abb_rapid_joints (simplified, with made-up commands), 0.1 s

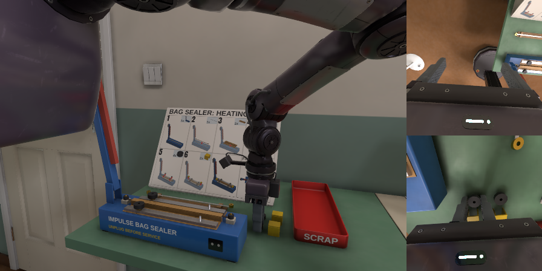R joints 82 53 -111 95 -63 -8 43, 455 -279 17, 1 0 -100, 100 -2 1, 24. L joints 139 44 -131 96 -84 33 131, 494 288 347, 0 0 -100, 0 -100 0, 110. Torso joints 767. Base. Camera -130 -349 341, 92 33 -18, 34 -94 0
T_ROB_R: MoveAbsJ [82.1,52.7,-111.3,95.3,-62.5,-7.6,43.0], v10, fine, tool0;
T_ROB_R: g_MoveTo 24.0;
T_ROB_L: MoveAbsJ [139.5,43.6,-130.6,95.9,-84.4,32.9,131.4], v10, fine, tool0;
T_ROB_L: g_MoveTo 110.0;
Set_torso [767.5];
Set_base [0.0,0.0,0.0];

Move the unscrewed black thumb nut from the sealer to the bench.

T_ROB_R: MoveAbsJ [82.0,52.5,-111.4,94.9,-62.7,-7.4,42.9], v20, fine, tool0;
T_ROB_R: g_MoveTo 39.0;
Set_base [0.2,-0.1,0.0];
